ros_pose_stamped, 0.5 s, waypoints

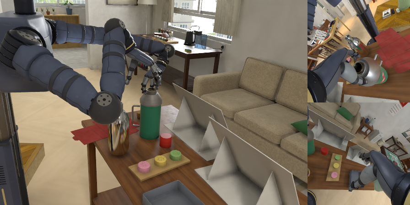R 468 -147 428, 0 0 -100, 100 0 0, 96, tips 15 -12 123, 21 106 124, 4 106 125, -13 107 122, -28 104 102. L 574 200 269, 0 0 -100, 82 57 0, 78, tips 15 0 125, 24 -93 125, 6 -93 125, -10 -40 66, -22 -39 60. Camera 297 -1121 749, 20 90 -38, 98 -20 5
right_pose: {position: {x: 0.4682, y: -0.1472, z: 0.4281}, orientation: {x: 0.707, y: 0.707, z: -0.001, w: 0.000}}
right_gripper: {position: 0.0960}
right_thumb: {thumb_x: 0.0150, thumb_y: -0.0119, thumb_z: 0.1231}
right_index: {index_x: 0.0211, index_y: 0.1056, index_z: 0.1242}
right_middle: {middle_x: 0.0039, middle_y: 0.1062, middle_z: 0.1253}
right_ring: {ring_x: -0.0125, ring_y: 0.1067, ring_z: 0.1216}
right_little: {little_x: -0.0281, little_y: 0.1043, little_z: 0.1022}
left_pose: {position: {x: 0.5742, y: 0.2002, z: 0.2695}, orientation: {x: 0.462, y: 0.887, z: -0.002, w: 0.002}}
left_gripper: {position: 0.0778}
left_thumb: {thumb_x: 0.0149, thumb_y: -0.0002, thumb_z: 0.1246}
left_index: {index_x: 0.0242, index_y: -0.0929, index_z: 0.1254}
left_middle: {middle_x: 0.0062, middle_y: -0.0933, middle_z: 0.1254}
left_ring: {ring_x: -0.0096, ring_y: -0.0401, ring_z: 0.0659}
left_little: {little_x: -0.0216, little_y: -0.0391, little_z: 0.0595}

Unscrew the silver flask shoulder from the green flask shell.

right_pose: {position: {x: 0.4682, y: -0.1475, z: 0.4282}, orientation: {x: 0.707, y: 0.707, z: 0.000, w: 0.000}}
left_pose: {position: {x: 0.5773, y: 0.1967, z: 0.2695}, orientation: {x: 0.461, y: 0.887, z: 0.000, w: 0.002}}
left_gripper: {position: 0.0506}
left_thumb: {thumb_x: 0.0150, thumb_y: -0.0140, thumb_z: 0.1247}
left_index: {index_x: 0.0241, index_y: -0.0768, index_z: 0.1255}
left_middle: {middle_x: 0.0061, middle_y: -0.0773, middle_z: 0.1254}
left_ring: {ring_x: -0.0097, ring_y: -0.0407, ring_z: 0.0657}
left_little: {little_x: -0.0212, little_y: -0.0392, little_z: 0.0588}
